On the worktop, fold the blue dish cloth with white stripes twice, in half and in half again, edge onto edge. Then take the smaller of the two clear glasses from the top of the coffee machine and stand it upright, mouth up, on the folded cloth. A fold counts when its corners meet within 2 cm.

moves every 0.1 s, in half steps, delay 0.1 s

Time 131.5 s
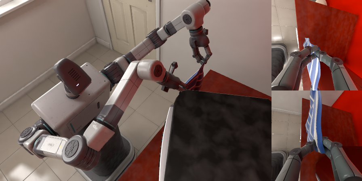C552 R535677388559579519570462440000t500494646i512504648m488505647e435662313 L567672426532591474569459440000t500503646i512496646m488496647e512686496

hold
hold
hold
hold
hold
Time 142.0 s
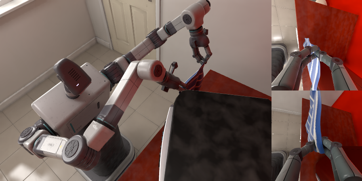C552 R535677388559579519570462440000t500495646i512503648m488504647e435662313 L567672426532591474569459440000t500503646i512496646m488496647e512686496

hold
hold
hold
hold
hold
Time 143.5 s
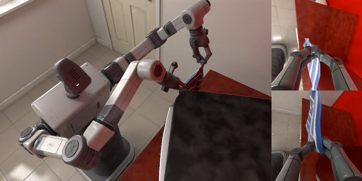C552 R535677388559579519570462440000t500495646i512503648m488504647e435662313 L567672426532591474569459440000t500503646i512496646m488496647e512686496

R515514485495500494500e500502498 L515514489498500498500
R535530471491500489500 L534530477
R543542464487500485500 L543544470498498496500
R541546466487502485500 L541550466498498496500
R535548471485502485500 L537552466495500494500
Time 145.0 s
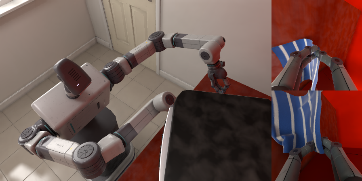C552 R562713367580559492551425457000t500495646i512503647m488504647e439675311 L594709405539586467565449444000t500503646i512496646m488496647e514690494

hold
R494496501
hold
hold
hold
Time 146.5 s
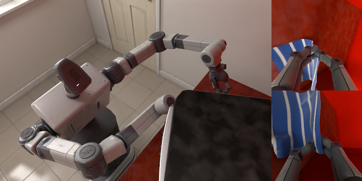C552 R564715366582557490549423458000t500495646i512503647m488504647e440677311 L595711404540585466564448444000t500503646i512496646m488496647e515690493

hold
hold
hold
hold
hold
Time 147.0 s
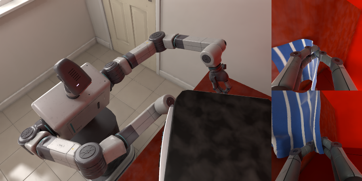C552 R564715366582557490549423458000t500495646i512503647m488504647e440677311 L595711404540585466564448444000t500503646i512496646m488496647e515690493

hold
hold
hold
hold
hold
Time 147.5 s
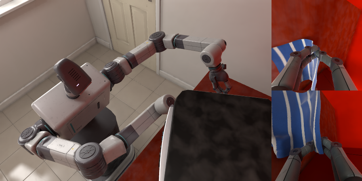C552 R564715366582557490549423458000t500495646i512503647m488504647e440677311 L595711404540585466564448444000t500503646i512496646m488496647e515690493

hold
hold
hold
hold
hold
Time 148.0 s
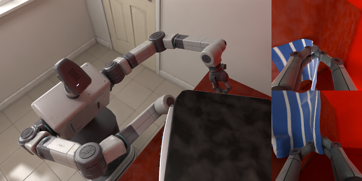C552 R564715366581557490549423458000t500495646i512503647m488504647e440677311 L595711404540585466564448444000t500503646i512496646m488496647e515690493

hold
hold
hold
hold
hold
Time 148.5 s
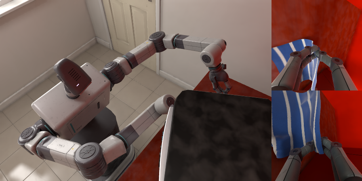C552 R564715366581557490549423458000t500495646i512503647m488504647e440677311 L595711404540585466564448444000t500503646i512496646m488496647e515690493

hold
hold
hold
hold
hold
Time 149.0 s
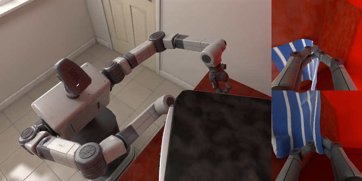C552 R564715366582557490549423458000t500495646i512503647m488504647e440677311 L595711404540585466564448444000t500503646i512496646m488496647e515690493

hold
hold
hold
hold
hold
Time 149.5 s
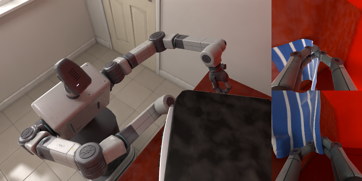C552 R564715366582557490549423458000t500495646i512503647m488504647e440677311 L595711404540585466564448444000t500503646i512496646m488496647e515690493

hold
hold
hold
hold
R481472512507498505500 L479470514
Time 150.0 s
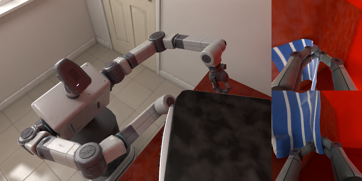C552 R564715366582557490549423458000t500495646i512503647m488504647e440677311 L595711404540585466564448444000t500503646i512496646m488496647e515690493

R462446526515496511500 L460444528502500502500
R449426533519496514500 L445426539502500504500
R445426535522496516500 L444426541505498506500
R447422537524494516500 L448424541505498506500
R450420541524494518500e492474505 L451424539505500506500
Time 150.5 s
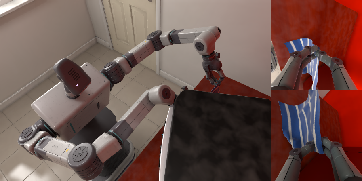C552 R553700373575566502558436449000t500495646i512503647m488504647e437672308 L585696413538587468566451443000t500503646i512496646m488496647e512690496

R448420543524494518500e493472509 L449426539505500506500e498488498
R444422543524494518500e493476507 L445428539505500506500
R438424544524494516500 L442426541504500504500
R438440542524496516500 L440440542504500504500
R444460541519498514500 L442458541
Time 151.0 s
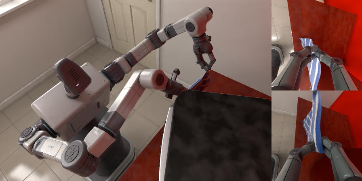C552 R539681385564574521569458441000t500495646i512503647m488504647e434665308 L571678424535589471568455442000t500503646i512496646m488496647e511688498

R447478539513498515500 L444476541500500500500
R448490541509500513500 L444488543498500498500
R448492541509500513500e501494508 L442492543
R449502539509500511500e500500502 L445504539498500498500
R453514534509500511500e500504498 L453516532
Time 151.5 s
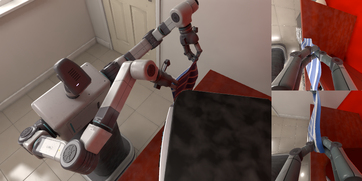C552 R526677396554578530573474437000t500495646i512503647m488504647e434663309 L557674435535589470567454442000t500503646i512496646m488496647e506693503

R468538521505500510500 L470536521
R487548507499500506500 L487548509e470530525
R496556498496500504500 L498558504e468526525
R499554494494502503500 L504556502
R514542483490502497500 L519542488
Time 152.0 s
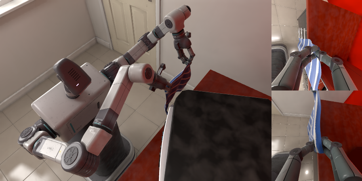C552 R521689400549581531575479437000t500495646i512503648m488504647e434665308 L552686439536589470567454442000t500503646i512496646m488496647e498702510

R533526471485502489500 L534522475
R545512462482502484500 L547510464
R547504460480502482500 L551504461
R548504457480502482500 L550502457
R549508459480500482500e501498506 L548502455
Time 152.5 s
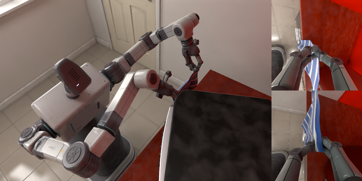C552 R531695391559579518570462440000t500495646i512503648m488505647e435667308 L563692431535589470567454442000t500503646i512496646m488496647e500700508

R547508460480500482500e503496508 L548506455
R543504462482502484500 L549508459
R541506464484502483500 L547512464
R541508466485502485500 L547510464498500496500
R541510468485502485500 L545510464
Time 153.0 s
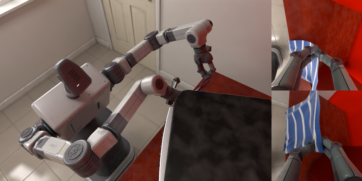C552 R544698381570571505563443447000t500495646i512503647m488505647e435667309 L577695420535589470567454442000t500503646i512496646m488496647e508694501

R539510468487502485500e509506511 L541510466498500496500
R539516468487502485500 L541514466498500496500
R539518468487502485500 L541516466
R536526473487500487500 L537520468498498496500
R532528475489500489500 L532522473
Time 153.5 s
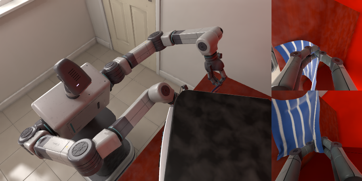C552 R556702372578563495554430454000t500495646i512503647m488505647e437669311 L589699411537588469566452443000t500503646i512496646m488496647e514690495

R528532477491500489500 L526528478498500496500
R524534480491500489500e511522507 L520530480497500494500
R520536480491500491500 L520534482495500494500
R519528484493500491500 L519528484
R509518491 L511518491
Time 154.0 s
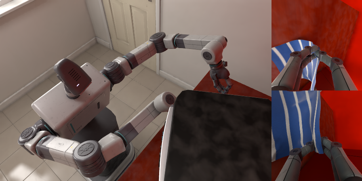C552 R564711367583555490547421460000t500495646i512503647m488505647e439674312 L596708405540585467565448444000t500503646i512496646m488496647e516691492

hold
R496496498
hold
hold
hold
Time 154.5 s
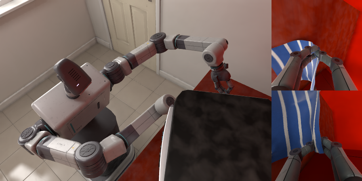C552 R565713366584553490546420461000t500495646i512503647m488505647e440676312 L598710404540585466564448444000t500503646i512496646m488496647e516691492

hold
hold
R496496500500500498500
R492496501500500500500 L492496503
R478504500501500508500 L469506511500494500500
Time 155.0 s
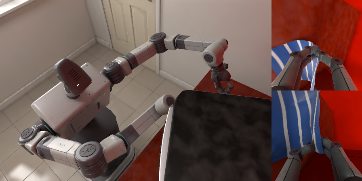C552 R565713366584553490546420461000t500495646i512503647m488505647e440676312 L598710404540585466564448444000t500503646i512496646m488496647e516691492

R464512501501500516500 L442516521500488500500
R456516504502500520500 L430522526500486500500
R456516506500500522500e498490502 L434524526500486500500
R460520506500500522500e498490504 L438528524500488502500
R463520507500500522500 L444528521502490502500
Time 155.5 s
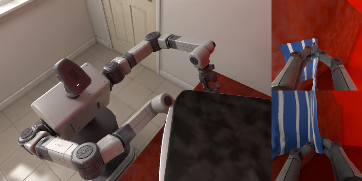C552 R556718367575566491558429460000t500495646i512503647m488505647e439674310 L583716410544585470570447451000t500503646i512496646m488496647e509695500

R467520509500502520500 L449526519502492502500
R469520513500502518500 L453526518502492502500
R473522515501502514500 L461526516e482516518
R477522514501502512500e507508513 L469528515500498504500e483516516
R481522510501502510500e507508511 L475528514e481516512
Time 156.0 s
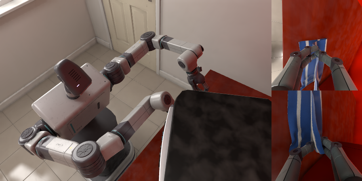C552 R549725370564577490567439459000t500495646i512503647m488505647e439674311 L572724415544586474573449455000t500503646i512496646m488496647e501699508

R483516508501502508500e505502512 L475522514500500502500
R486514505 L481516510
hold
hold
R498498498
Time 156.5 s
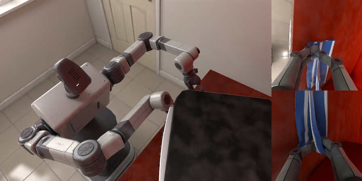C552 R546729372560580490570442458000t500495646i512503648m488505647e440674312 L568729417543587474574450455000t500503646i512496646m488496647e497702511

hold
hold
hold
hold
R505484493498502496500 L517478484500502500500
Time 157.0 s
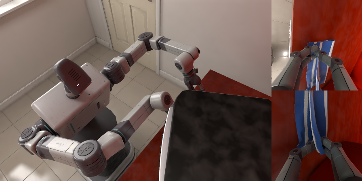C552 R546729372560580490570442458000t500495646i512503648m488505647e440674312 L568729417543587474574450455000t500503646i512496646m488496647e497702511

R517470484493504491500 L537460468500504498500
R522462480491506487500 L547454460500504498500
R522464480491504485500 L545458464500504498500
R522464482490504483500 L545458464
R522468480490502483500 L545464466498502496500
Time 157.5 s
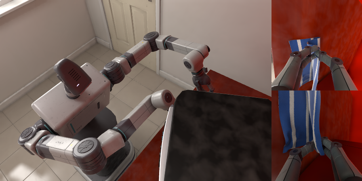C552 R552722367567572483562433460000t500495646i512503648m488505647e440672314 L579720409542586473572450453000t500503646i512496646m488496647e506697503

R526474478488500481500 L543474468498502496500
R530478475488500477500e503500506 L543478470497502494500
R528482477488498477500e502502504 L540482472
R522484482490498483500e503502506 L532486479498498496500
R502494496498500496500 L502498498
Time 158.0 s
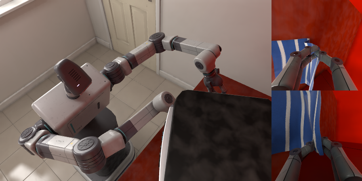C552 R560716362578557476549419467000t500495646i512503648m488505647e440671314 L591714401544585471570447452000t500503646i512496646m488496647e515692494

R477504514507500509500 L468510519500500500500
R466512523510502517500 L447514533502500502500
R466512523512502519500 L443512531502500502500
R470516519512502519500 L450516529502500504500
R471518515509500515500 L458520526
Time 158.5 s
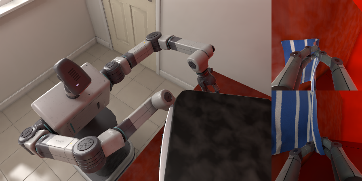C552 R555719366572567480557427462000t500495646i512503648m488504647e440671314 L582718406544585471570448452000t500503646i512496646m488496647e510694499

R477518512507500513500 L466522521
R479518510507500511500 L471522517
R479520512507500511500e504508504 L475524514502500502500
R479522510507500511500e504508504 L477524514
R481520510507500511500 L479526514e483512512
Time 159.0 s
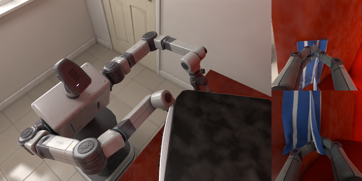C552 R549725369563576485565437457000t500495646i512503648m488504647e440673314 L574725411542586473571450451000t500503646i512496646m488496647e504698505

R483516508507500509500 L481524514500500502500e487512513
R488510505 L487516509e495508507
R496500500 Le500502502
hold
L496496500
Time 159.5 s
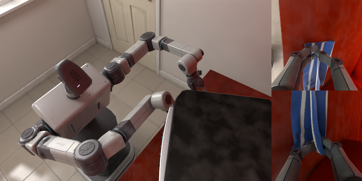C552 R547729370559580487568442455000t500495646i512503648m488505647e440675313 L572729414542587473572450451000t500503646i512496646m488496647e500700508

hold
hold
hold
R496496500
hold
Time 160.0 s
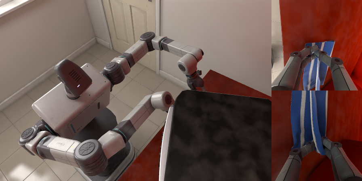C552 R547729370559580487568442455000t500495646i512503648m488505647e440675313 L572729414541587473572450451000t500503646i512496646m488496647e500700508

hold
hold
hold
hold
hold
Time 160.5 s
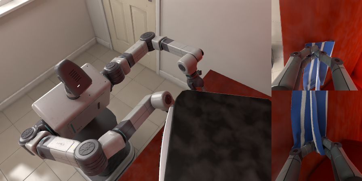C552 R547729371559580487568442455000t500495646i512503648m488505647e440675313 L572729414541587473572450451000t500503646i512496646m488496647e500700508

R488498497
R482498496
R484498495
hold
hold
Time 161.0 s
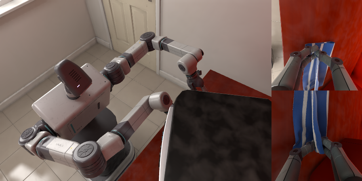C552 R545729370559580487568442455000t500495646i512503648m488505647e439675311 L572729413541587473572450451000t500503646i512496646m488496647e500700508

hold
hold
Rt500526484i500479488m500480489 Lt500475484i500519490m500520489
Rt500513491i500491493m500491494 Lt500488492i500508495m500509494
Rt500494498i500508498m500507499 Lt500507498i500493499m500493498
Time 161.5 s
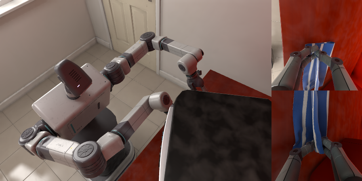C552 R545729370559580487568442455000t500495646i512503648m488505647e439675311 L572729414541587473572450451000t500503646i512496646m488496647e500700508

Rt500485500i500516499m500515500 Lt500517500i500486500m500486499
Rt500483501i500517500m500516501 Lt500518501i500485501m500485500
Rt500488501i500512501m500511501 Lt500512501m500490501
Rt500496500i500504500m500504500 Lt500504500i500496500
Lm500500501
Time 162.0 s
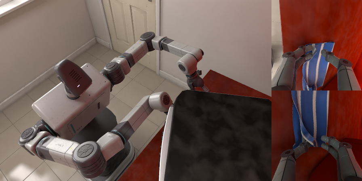C552 R545729370559580487568442455025t500478646i512520646m488520647e439675311 L572729414541587473572450451023t500521645i512481646m488481646e500700508

R492494503 L492494503t500499500
R479492508e498492502 L485492513m500501500
R465490515e494488499 L478488524e485514511
R459488518e494488497 L474484526e483516516
R461490516 L476482526
